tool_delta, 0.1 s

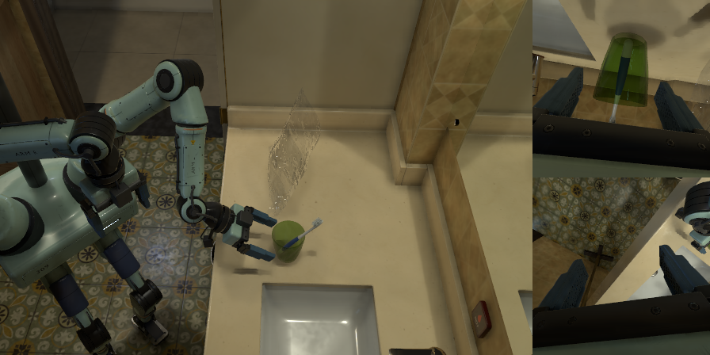R -281 827 593, 0 100 0, 73 0 69, 94. L 18 1098 713, 84 53 -5, 6 0 100, 94. Camera 1961, 1 77 64, 100 -1 0

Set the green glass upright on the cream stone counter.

R500500500 L499500541500500500500
